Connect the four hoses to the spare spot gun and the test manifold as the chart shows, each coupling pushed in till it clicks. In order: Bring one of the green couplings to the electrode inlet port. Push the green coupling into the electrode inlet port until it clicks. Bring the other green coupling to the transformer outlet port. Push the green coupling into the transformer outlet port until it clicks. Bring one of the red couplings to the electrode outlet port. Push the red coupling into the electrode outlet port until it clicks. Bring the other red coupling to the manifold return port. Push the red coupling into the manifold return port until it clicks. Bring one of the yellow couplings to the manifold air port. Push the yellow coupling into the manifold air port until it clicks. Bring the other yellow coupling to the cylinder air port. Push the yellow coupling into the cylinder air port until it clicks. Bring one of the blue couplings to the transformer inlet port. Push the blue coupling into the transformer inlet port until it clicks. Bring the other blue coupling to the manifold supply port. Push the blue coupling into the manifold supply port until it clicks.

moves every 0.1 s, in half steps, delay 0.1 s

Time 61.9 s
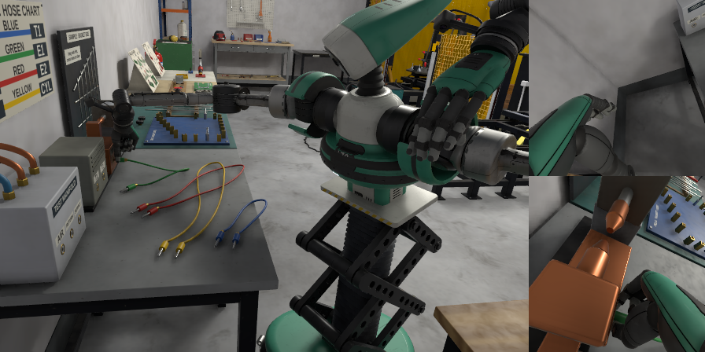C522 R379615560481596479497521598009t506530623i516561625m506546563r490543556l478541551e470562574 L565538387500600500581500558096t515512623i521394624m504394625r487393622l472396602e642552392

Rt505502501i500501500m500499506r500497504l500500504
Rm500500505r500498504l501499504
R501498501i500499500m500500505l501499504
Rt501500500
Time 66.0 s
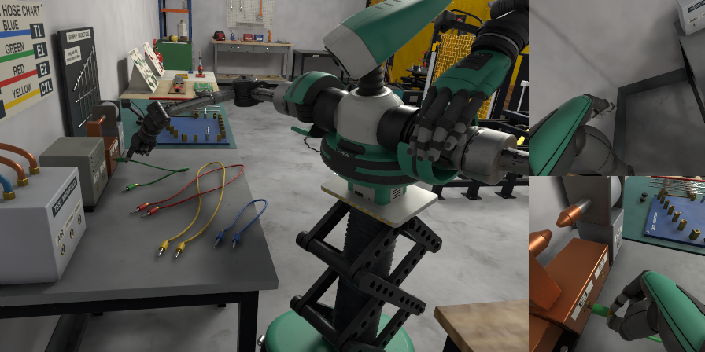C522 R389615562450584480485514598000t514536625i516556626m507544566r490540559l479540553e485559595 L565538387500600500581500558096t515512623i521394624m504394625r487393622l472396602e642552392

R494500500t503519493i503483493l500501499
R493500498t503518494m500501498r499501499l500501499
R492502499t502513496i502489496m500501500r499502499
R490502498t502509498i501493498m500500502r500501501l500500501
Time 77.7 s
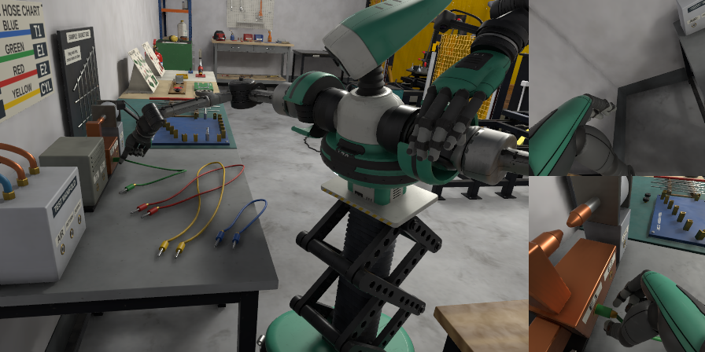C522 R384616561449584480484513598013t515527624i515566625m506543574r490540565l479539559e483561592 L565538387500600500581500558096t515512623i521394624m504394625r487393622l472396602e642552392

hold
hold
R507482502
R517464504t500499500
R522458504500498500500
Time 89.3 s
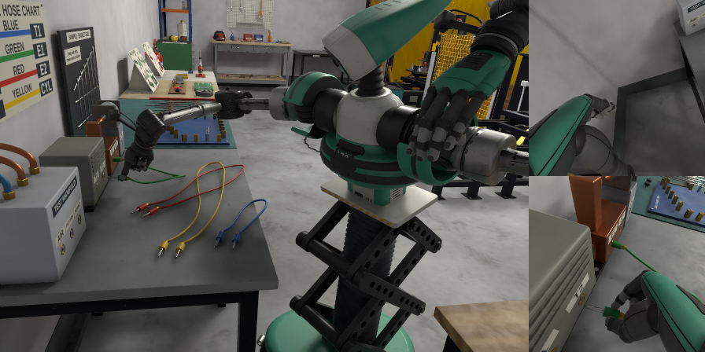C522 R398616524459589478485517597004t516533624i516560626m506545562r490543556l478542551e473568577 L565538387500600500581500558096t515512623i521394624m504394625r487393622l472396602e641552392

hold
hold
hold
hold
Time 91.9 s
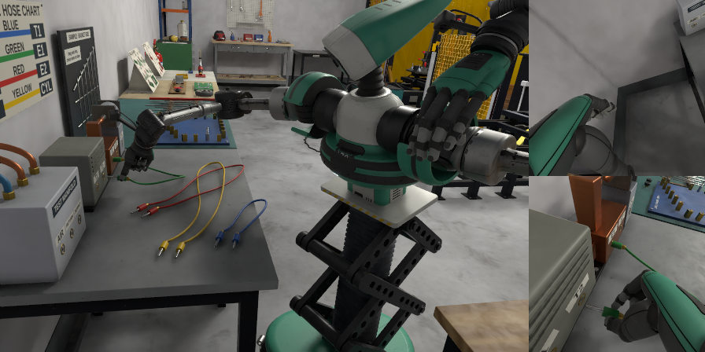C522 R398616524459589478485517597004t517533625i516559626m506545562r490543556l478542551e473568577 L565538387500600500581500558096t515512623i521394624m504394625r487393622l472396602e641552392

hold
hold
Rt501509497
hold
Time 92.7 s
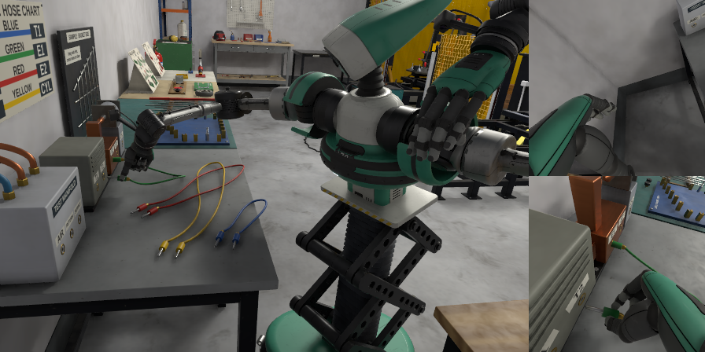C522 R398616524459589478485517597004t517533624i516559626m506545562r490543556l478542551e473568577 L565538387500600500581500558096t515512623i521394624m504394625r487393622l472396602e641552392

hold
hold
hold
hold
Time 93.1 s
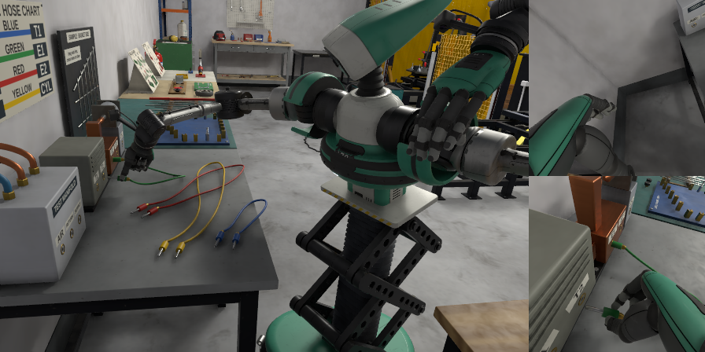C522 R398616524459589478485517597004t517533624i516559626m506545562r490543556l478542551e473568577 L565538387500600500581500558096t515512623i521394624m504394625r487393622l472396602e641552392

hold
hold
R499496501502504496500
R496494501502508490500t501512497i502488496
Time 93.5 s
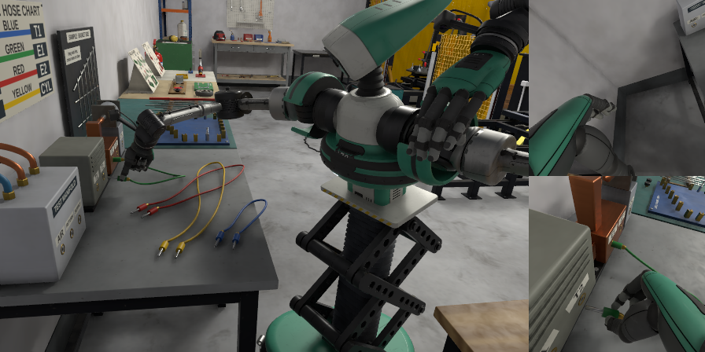C522 R398616524460589478485517597004t517534624i516559626m506545562r490543556l478542551e473568577 L565538387500600500581500558096t515512623i521394624m504394625r487393622l472396602e641552392

R494494500502510487500t501512496i502487495
R494494500502510487500t501513496i502486495
R496496501502512487500t502513496
R496494501504512489500
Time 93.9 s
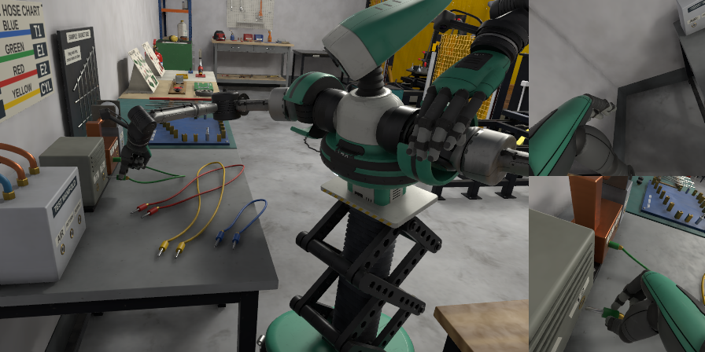C522 R397615524467593482494517598003t516534624i516558625m506545562r490543556l478542551e470568572 L565538387500600500581500558096t515512623i521394624m504394625r487393622l472396602e641552392

R496494501504510489500
R497496500501508489500
R499498499500506494500
hold
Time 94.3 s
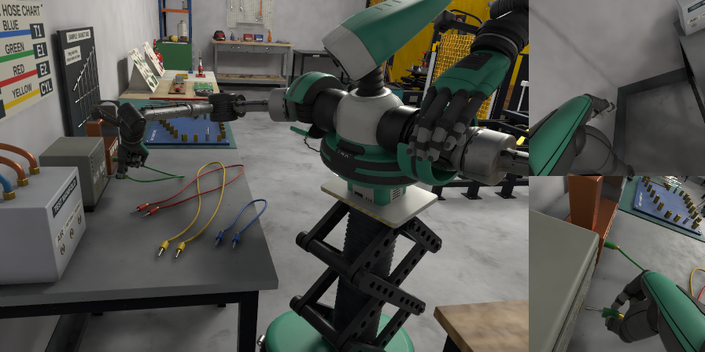C522 R396614525473595486502516599003t516534624i516558625m506545562r490543556l478542551e468568567 L565538387500600500581500558096t515512623i521394624m504394625r487393622l472396602e641552392

hold
R499498501500500497500
R496496501
R496496501500500497500
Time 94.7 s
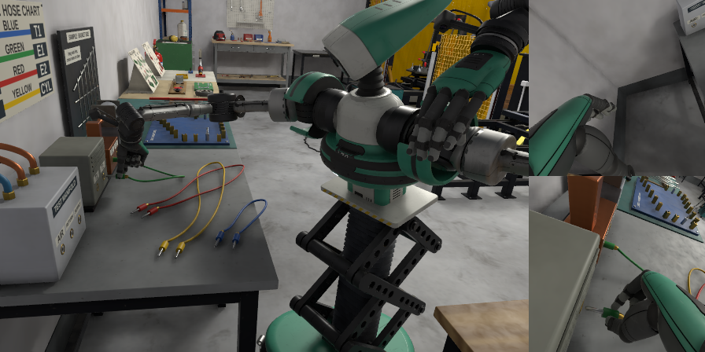C522 R396614525474596486503515599003t516534624i516558625m506545562r490543556l478542551e468568566 L565538387500600500581500558096t515512623i521394624m504394625r487393622l472396602e641552392

R496498501502500496500
R496500501502500496500
R494500500
R494500500
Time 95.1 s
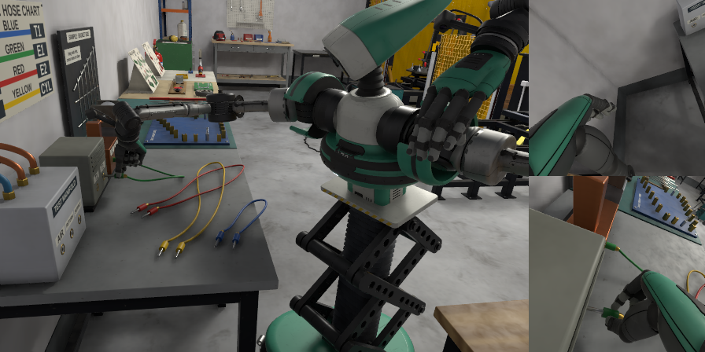C522 R395614525476596487503514599003t516534624i516558625m506545562r490543556l478542551e467568564 L565538387500600500581500558096t515512623i521394624m504394625r487393622l472396602e641552392

R494500500
hold
R496498501
R494498500
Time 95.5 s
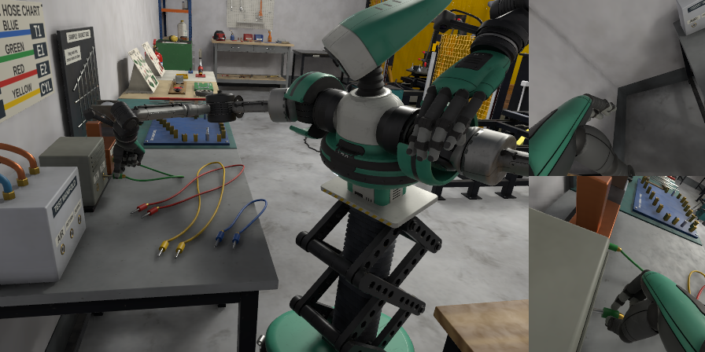C522 R394614525476596487503514599003t516534624i516558625m506545562r490543556l478542551e467568563 L565538387500600500581500558096t515512623i521394624m504394625r487393622l472396602e641552392

R496500498
R496500498
R496498498
Rt504514496i502488496
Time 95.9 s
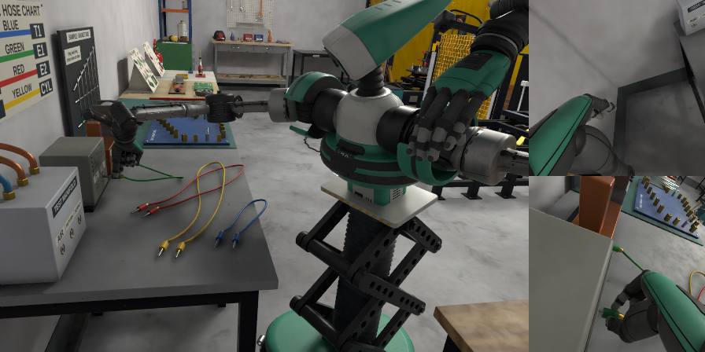C522 R393614525477596487503514599003t516534624i516558625m506545562r490543556l478542551e467568562 L565538387500600500581500558096t515512623i521394624m504394625r487393622l472396602e641552392

R497498500
R494498500
R494498500t503516494i502485494
R494500500t503513496i502487496
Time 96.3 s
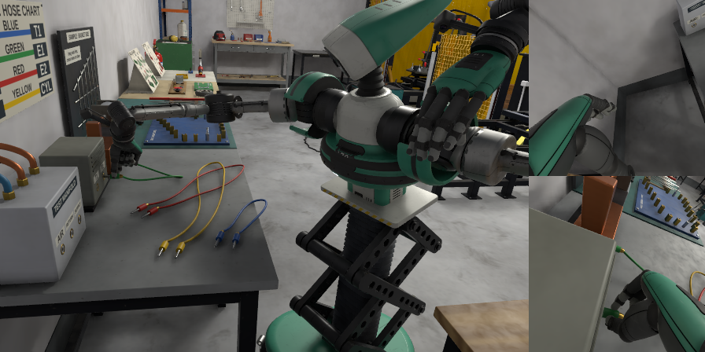C522 R392614524477596487503514599002t516534624i516558625m506545562r490543556l478542551e466568561 L565538387500600500581500558096t515512623i521394624m504394625r487393622l472396602e641552392

R494500500t504514495i502486495
Rt505517494i503483493
Rt505519493i504480492
Rt505522491i504478490
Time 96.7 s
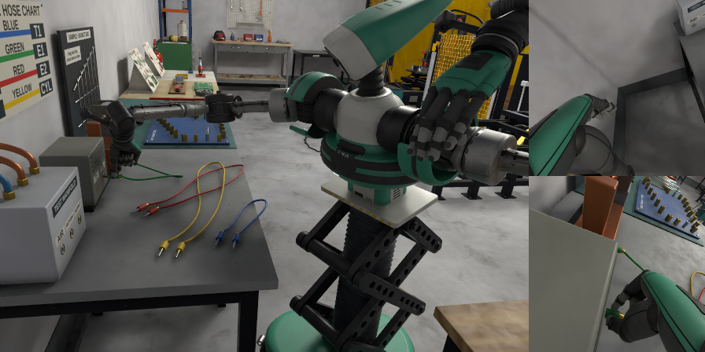C522 R391613524477596487503514599002t515535624i516558625m506545562r490543556l478542551e466568560 L565538387500600500581500558096t515512623i521394624m504394625r487393622l472396602e642552392

R497502500t504517493i502484493
R500502500t499509497i499491496m500500501r500500501l500500501
Rt499503499i499496499m500499503r500499502
Rt499500500i500500501m500499504r500499503l501499503
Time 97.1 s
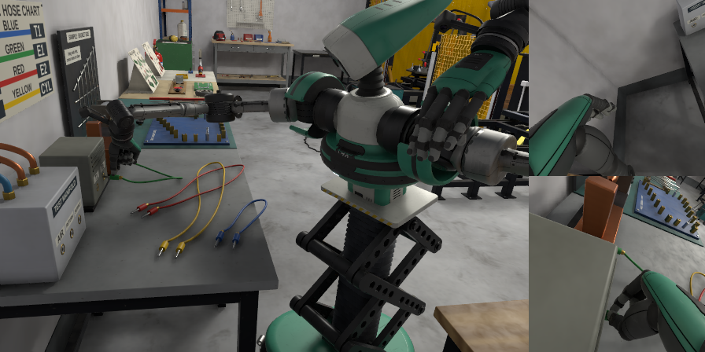C522 R391613524476596487503514599000t516541622i517552623m506545563r490543557l478542552e466567560 L565538387500600500581500558096t515512623i521394624m504394625r487393622l472396602e642552392

Ri500499500m500499505r500499503l501499503
Rr500499503l501499503
Rt500502500i501497499m500500503
Rr500499502
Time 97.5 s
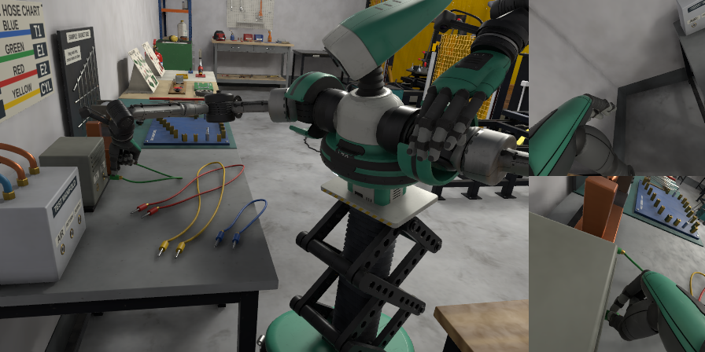C522 R391613524476596487503514599000t516541623i517553624m506543569r490541561l479540555e466567560 L565538387500600500581500558096t515512623i521394624m504394625r487393622l472396602e641552392

R500500500t499497501i499502500m500500502r500500502l500500502
Rt499491502i498508501m500500504r500500502
R500500500t499488501i498511501m500500502r500500502
Rt499489501m500500502r500500502l500500502
Rt500494500m500500502r500500502
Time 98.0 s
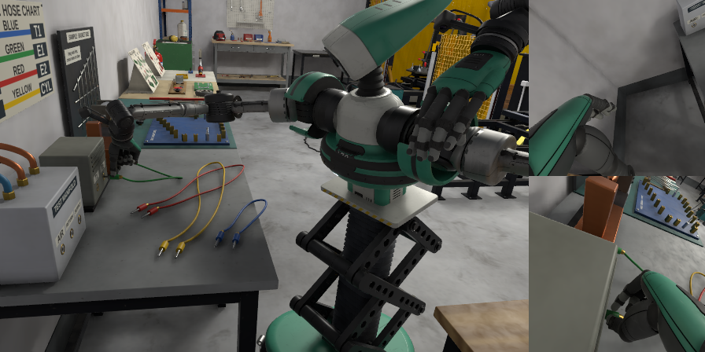C522 R391613524476596487503514599000t515536624i516558625m506543572r490541563l479540557e466567560 L565538387500600500581500558096t515512623i521394624m504394625r487393622l472396602e641552392

Rt500499500
Rr500499501l500499501
Rr500499501
R503498500500500503500
R506500500500498506500
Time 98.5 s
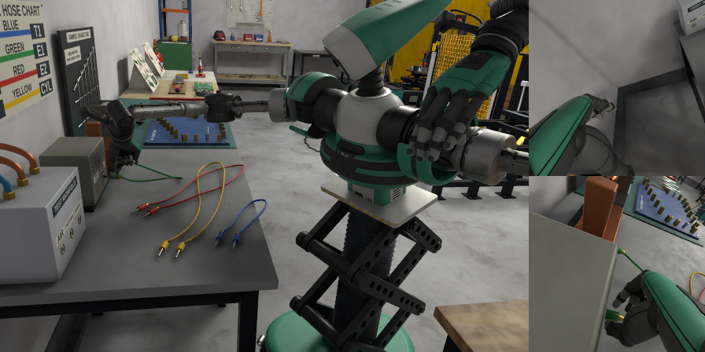C522 R391613524476596487503514599010t515529624i515564625m507544574r490540566l479539559e466567560 L565538387500600500581500558096t515512623i521394624m504394625r487393622l472396602e641552392

R508500503499494511500
R511500504499492514500
R513500502499492517500
R513504502499492520500
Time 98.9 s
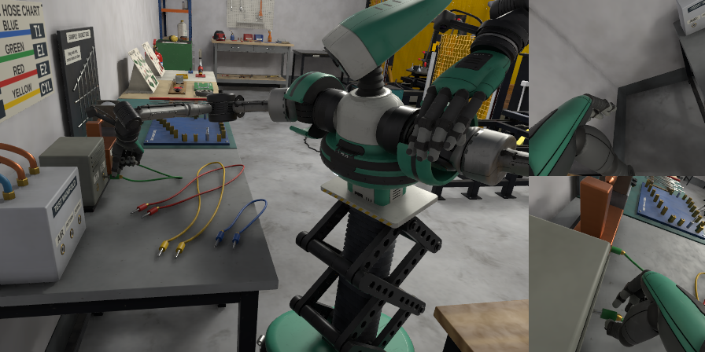C522 R392613525470594486498514599010t515529624i515564625m507544574r490540566l479539560e468568566 L565538387500600500581500558096t515512623i521394624m504394625r487393622l472396602e641552392

R511504501499492520500
R510504502497490518500
R507504502497490518500
R504504502499492517500
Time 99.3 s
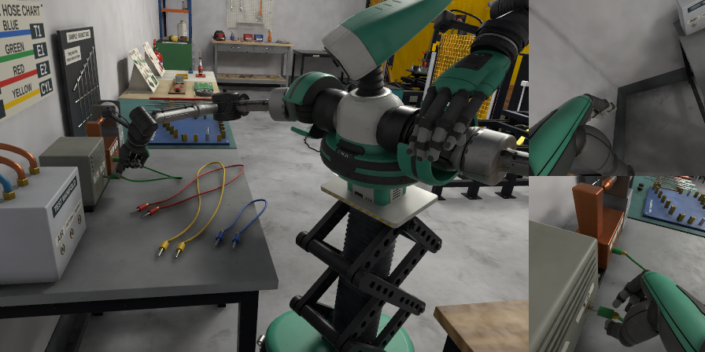C522 R394613525457589482490515598010t515529624i515564625m507544574r490540566l479539560e471568573 L565538387500600500581500558096t515512623i521394624m504394625r487393622l472396602e641552392

R504506502499494514500t500501500i500498500
R501510501t501506499i501494499m500500498r500500499l500500499
R500512500t500501500i500499500m499500500r500501500l501500500
R500510500i500502500m500500501r500500501
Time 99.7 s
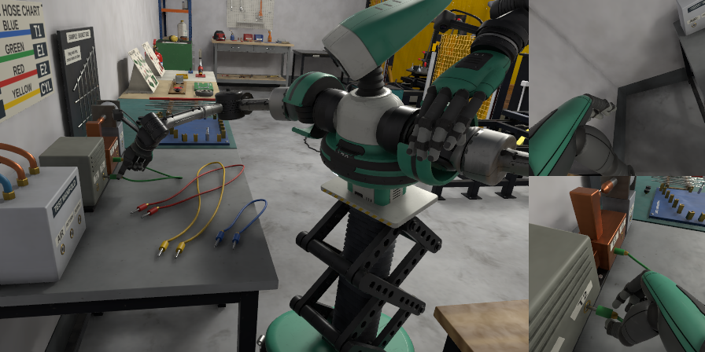C522 R395615525450584480484514598007t515531624i515562625m507544574r490540566l479539559e473568578 L565538387500600500581500558096t515512623i521394624m504394625r487393622l472396602e641552392

R500508500t499498501m500500501r500500501l500500501
hold
hold
hold
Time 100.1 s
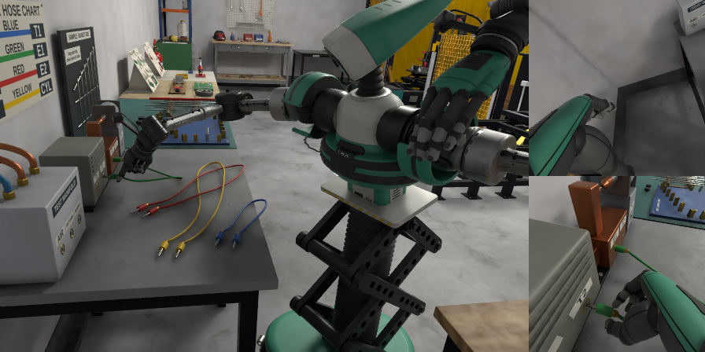C522 R395616525450584480484514598009t515530624i515563625m506544574r490540566l479539560e473569577 L565538387500600500581500558096t515512623i521394624m504394625r487393622l472396602e641552392

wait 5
R503498500t501503499
R506498500t501505499i500498500
R504498502t500506500i500496500
hold
R501498501t500498500i500496500
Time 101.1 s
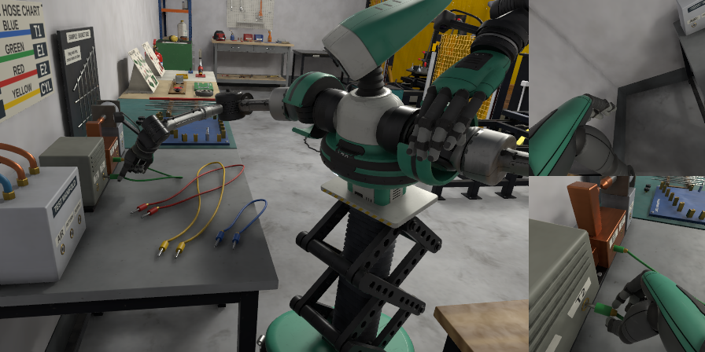C522 R395616525450584480484514598004t515533624i516562625m506544574r490540566l479539560e473569578 L565538387500600500581500558096t515512623i521394624m504394625r487393622l472396602e641552392

Ri500496500
Ri500496500
R500500500i500495500
Rt500504499i500497499r500500499l500500499
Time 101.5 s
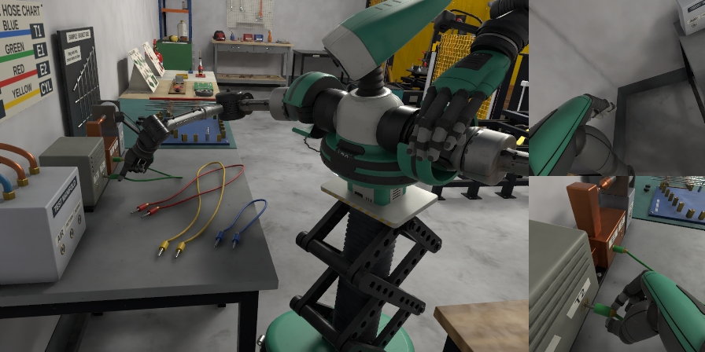C522 R395616525450584480484514598004t515532624i516558626m506544574r490540566l479539560e473569578 L565538387500600500581500558096t515512623i521394624m504394625r487393622l472396602e641552392

Rt501509498i501493497m500500497r500500497l500500498
Rl501500497
Rm500500497r500500497
Ri501493498m500500497r500500497l501501497
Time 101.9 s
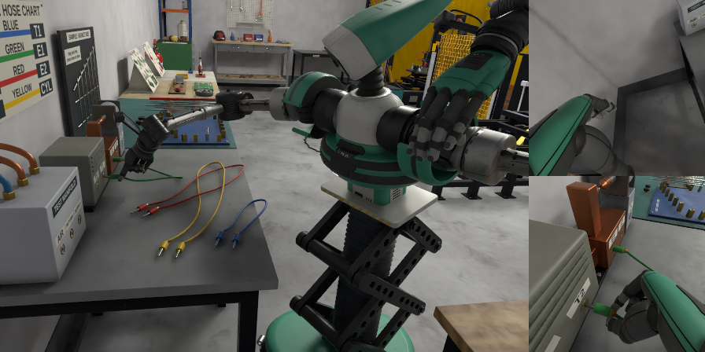C522 R396616525450584480484514598001t515534624i516556625m506544572r490540564l479539558e473569578 L565538387500600500581500558096t515512623i521394624m504394625r487393622l472396602e641552392

Rm500500497r500500497
Rt501508498i502492497m500500497r500500497l500500498
R492498499t501509498i502491497m500500497r500500497l500500498
R485498498m500500497l500500498
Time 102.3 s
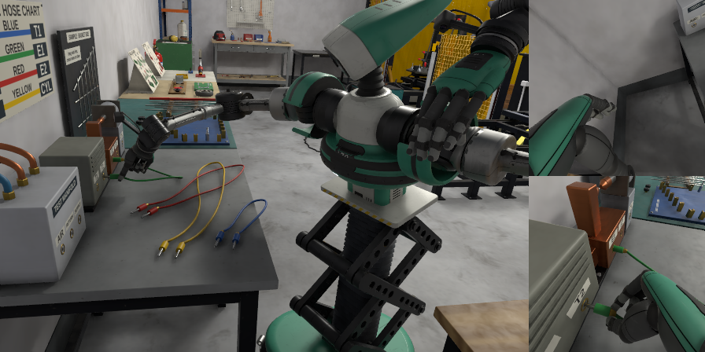C522 R396616525450584480484514598001t515534624i516556625m506544569r490540561l479540555e473569578 L565538387500600500581500558096t515512623i521394624m504394625r487393622l472396602e641552392

R482496495t502510497i502489496m500500497r500501498l500501498
R480498496t503512496i502487495m500500497r500501498l500501498
R485500498t503514495i502485494
R486498499t503516494i503483493m500501498r500501499l500501499
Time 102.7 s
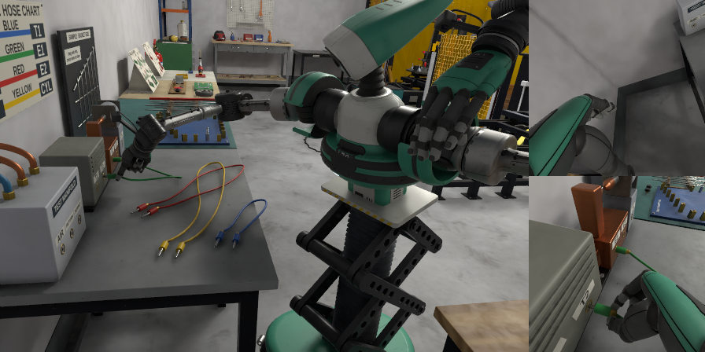C522 R394616525450584480484514598000t514535624i516556625m507544565r490541558l479541552e473569576 L565538387500600500581500558096t515512623i521394624m504394625r487393622l472396602e642552392

R486498499t503520493i503481492
R485498498t504522492i504479491r499501499
Rr499501499
R485498498r500501499
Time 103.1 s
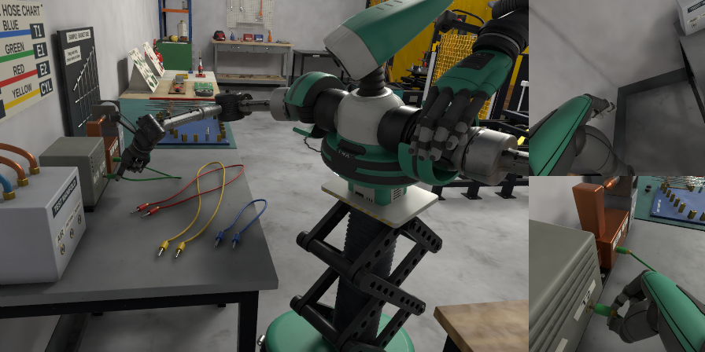C522 R393616525451585480484514598000t513535624i516556625m507545563r490542557l478542551e472569576 L566538388500600500581500558096t515512623i521394624m504394625r487393622l472396602e642552392

R483500499i504478490
hold
R483498499
R482498497
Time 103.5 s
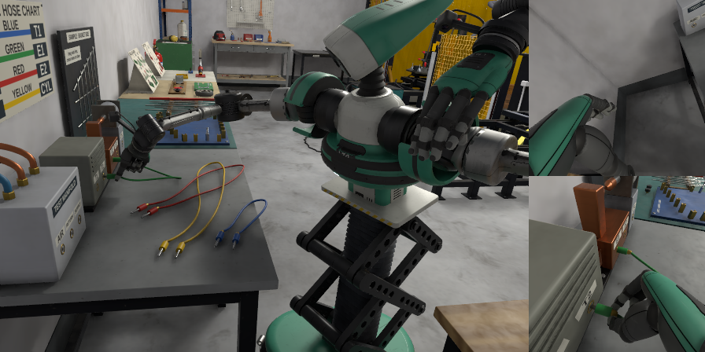C522 R393616525451585480484514598000t513536624i516556625m507545563r490543556l478542551e472569575 L566538387500600500581500558096t515512623i521394624m504394625r487393622l472396602e642552392

hold
hold
hold
R485498498
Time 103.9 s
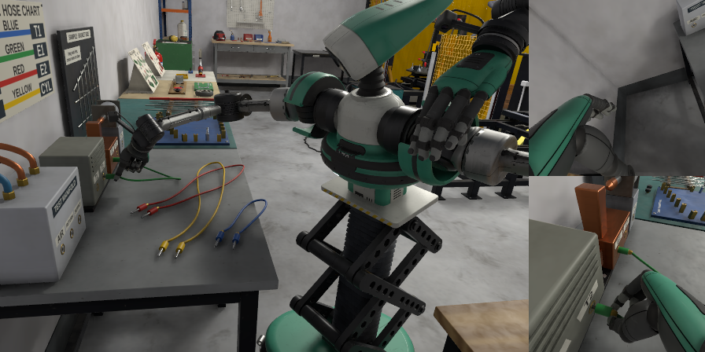C522 R392616524451585480484514598000t514536624i516556625m507545563r490543556l478542551e472569575 L566538387500600500581500558096t515512623i521394624m504394625r487393622l472396602e641552392

R483498499
hold
R486498499
R486498499
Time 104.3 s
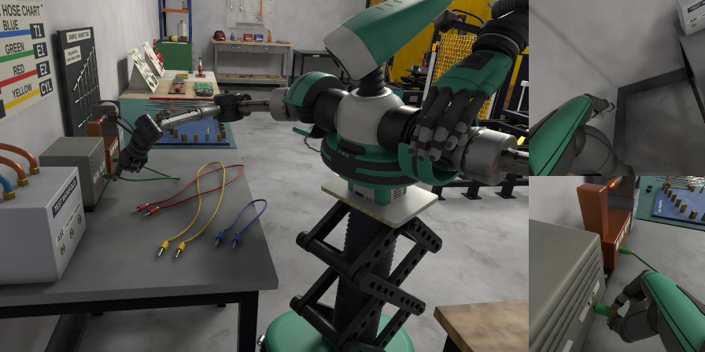C522 R391616524451585480484514598000t514536624i516556625m507545563r490543556l478542551e472570575 L566538387500600500581500558096t515512623i521394624m504394625r487393622l472396602e641552392

R486498499
R486498499
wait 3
R486498499
R483498499
hold
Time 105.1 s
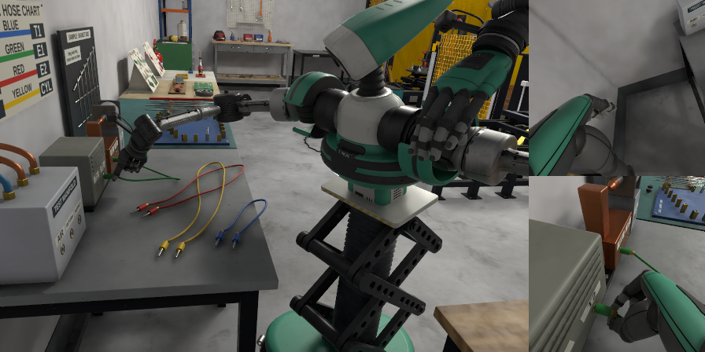C522 R391616524451585480484514598000t514536624i516556625m507545563r490543556l478542551e472570574 L566538387500600500581500558096t515512623i521394624m504394625r487393622l472396602e641552392

R483498499
hold
hold
R483498499
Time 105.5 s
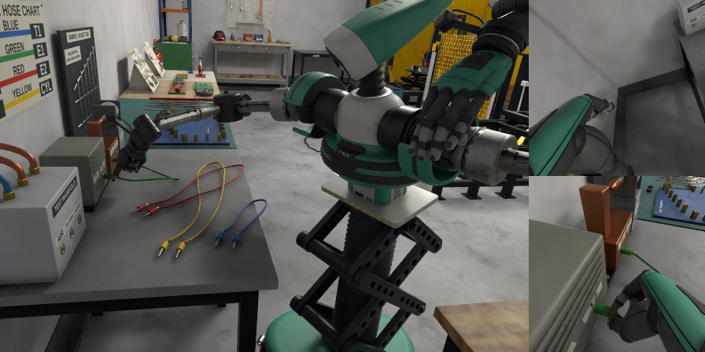C522 R390616524451585480484514598000t513536624i516556625m507545563r490543556l478542551e471570574 L566538387500600500581500558096t515512623i521394624m504394625r487393622l472396602e641552392

hold
R483498499
hold
R482498497
hold
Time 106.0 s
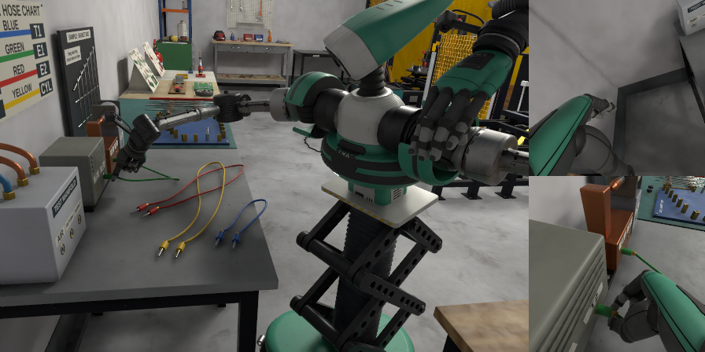C522 R390616524451585480484514598000t512535624i516556625m507545563r490543556l478542551e471570574 L566538387500600500581500558096t515512623i521394624m504394625r487393622l472396602e642552392

hold
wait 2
R492498499
R499498501
R504498502
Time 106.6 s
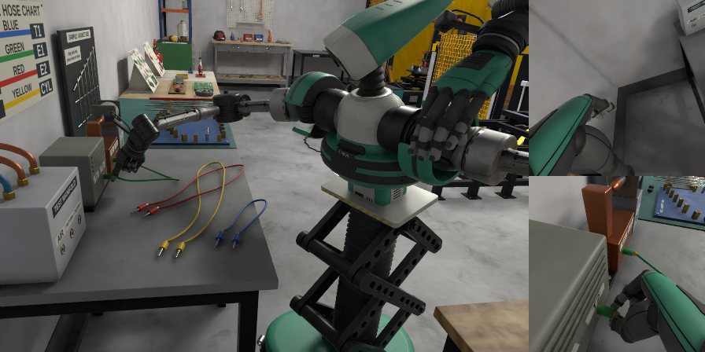C522 R389616524450584480484514598000t510536623i517557626m507545563r490543556l478542551e471570573 L566538387500600500581500558096t515512623i521394624m504394625r487393622l472396602e641552392

R510498502
R510498502
R510498502
hold
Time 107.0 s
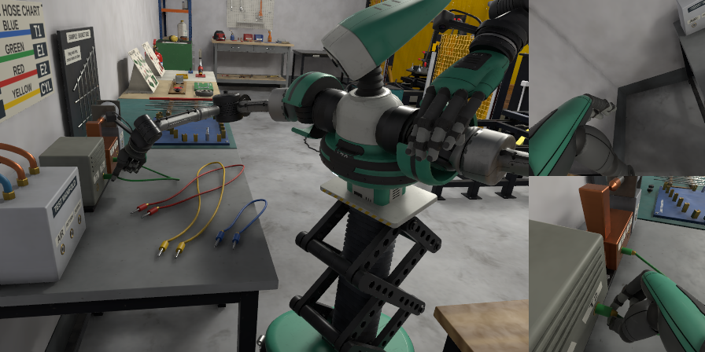C522 R390616524450584479484514598000t513535624i518556626m507545563r490543556l478542551e472570575 L565538387500600500581500558096t515512623i521394624m504394625r487393622l472396602e641552392

hold
hold
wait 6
R505496503501500501500
hold
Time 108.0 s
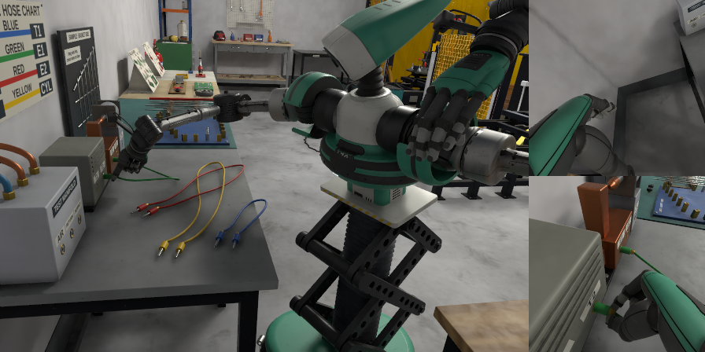C522 R391616524450584479484514598000t516536624i518554625m507545563r490543556l478542551e472570575 L565538387500600500581500558096t515512623i521394624m504394625r487393622l472396602e641552392

hold
R503498500
hold
hold
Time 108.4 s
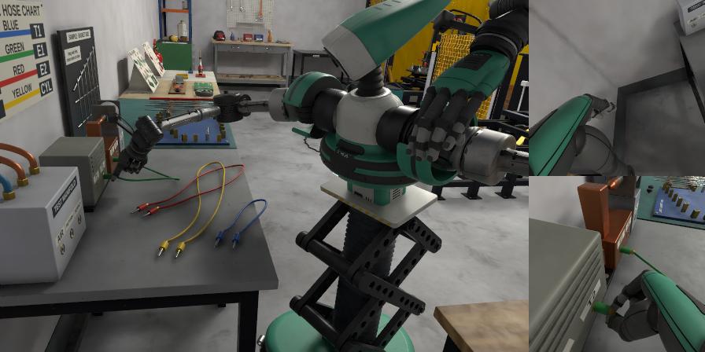C522 R391616524449584480484514598000t517537624i518554625m507545563r490543556l478542551e472570575 L565538387500600500581500558096t515512623i521394624m504394625r487393622l472396602e641552392

hold
R501498501
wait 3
Rt501521491i503479490
Rt500518493i502483492m500500501r500500501
Rt499507497i500495497m500499505r500498503l501498502
R503498500t499495500i499508500m500499509r500498506l501498505
Rt499491501i499511501m500499509l500498507
Rt499491501i499511501l500499506
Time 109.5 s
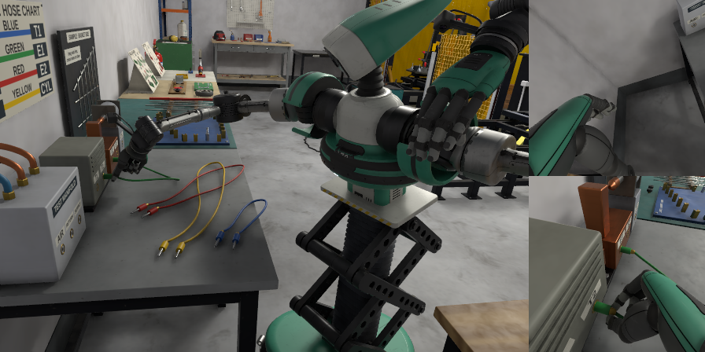C522 R391616524449584480484514598002t516534624i516558624m507544570r490540561l479539555e472570575 L565538387500600500581500558096t515512623i521394624m504394625r487393622l472396602e642552392

Ri499506501r500500502
Rt500498500i500501500m500500501r500500502
Rr500500502
Rt500501500i500499500r500500502
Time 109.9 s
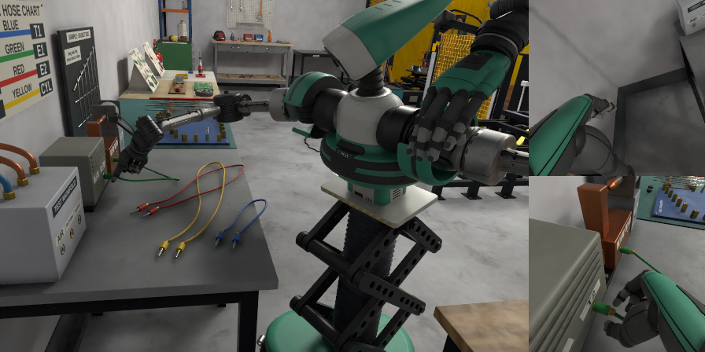C522 R391616524449584480484514598013t515527624i515566625m507544574r490540564l479539560e472570575 L565538387500600500581500558096t515512623i521394624m504394625r487393622l472396602e641552392

Rr500500502
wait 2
R508480506
R516460509t500499500i500501500
R525454507500496500500
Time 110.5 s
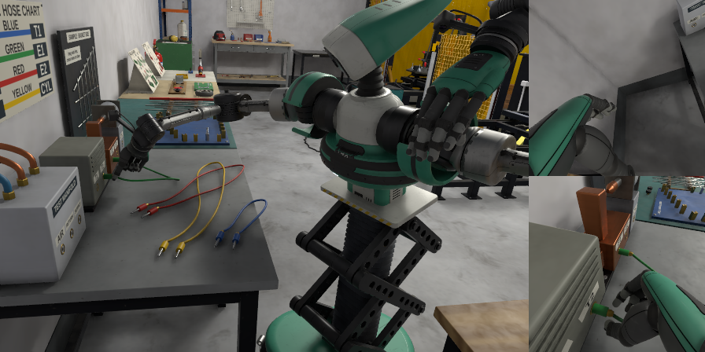C522 R392613525449584480484514598012t515528624i515566626m507544574r490540566l479539560e472569576 L565538387500600500581500558096t515512623i521394624m504394625r487393622l472396602e642552392

R528462502501492499500
R527478495506484498500
R526492487509476498500
R527498479510474496500
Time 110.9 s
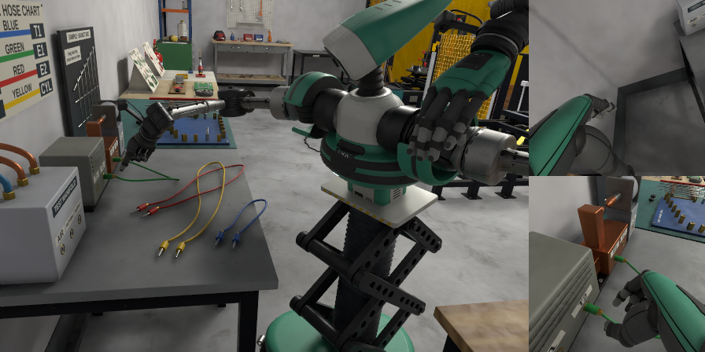C522 R398607524452585478475511596013t515527624i515567626m507544574r490540566l479539560e474567580 L565538387500600500581500558096t515512623i521394624m504394625r487393622l472396602e641552392

R530498471510472496500
R532498464510472496500
R531500459510472496500
R530502455507472496500
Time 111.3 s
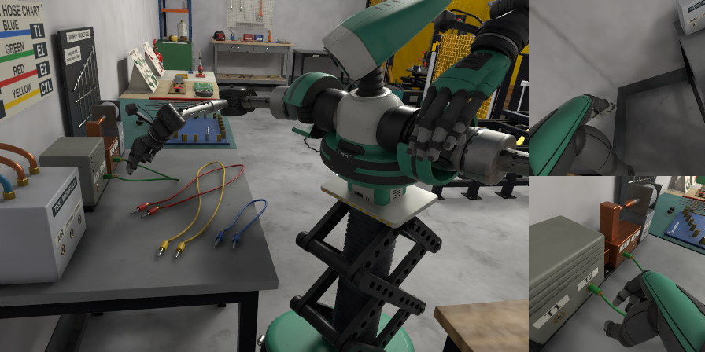C522 R405607517459588475456505590013t515527624i515567626m507544574r490540566l479539560e475566582 L565538387500600500581500558096t515512623i521394624m504394625r487393622l472396602e641552392

R531504454507470496500
R531504454510470496500
R531504457510472496500e494498490
R528504459509472498500
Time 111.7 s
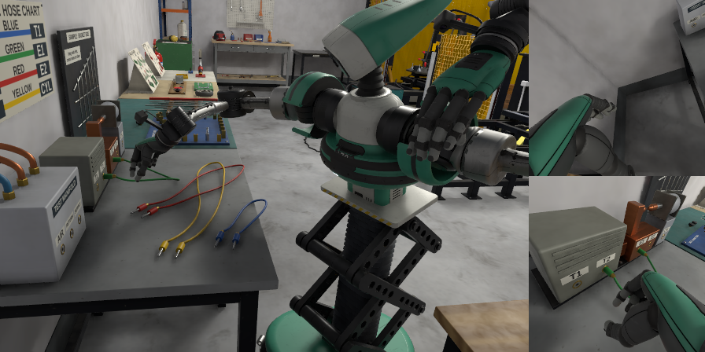C522 R412608507467591474437500578013t515527624i515567626m507544574r490540566l479539560e474567580 L565538387500600500581500558096t515512623i521394624m504394625r487393622l472396602e641552392

R525504459509472498500
R522506464510472496500
R517506468510472496500
R514506477507472496500
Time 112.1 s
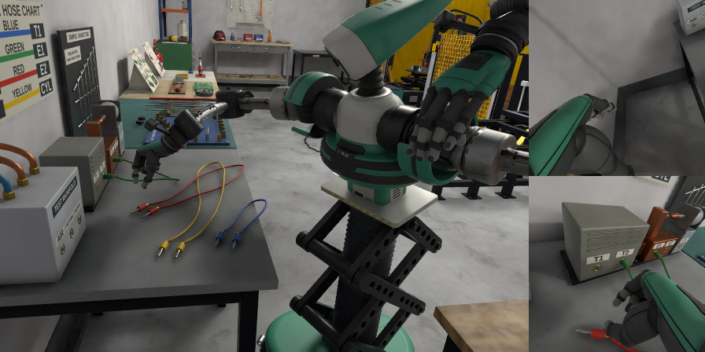C522 R418609499475593474423496563013t515527624i515567626m507544574r490540566l479539560e473567578 L565538387500600500581500558096t515512623i521394624m504394625r487393622l472396602e642552392

R509510484507472496500
R505520493506480498500
R501530499504490499500
R499534501
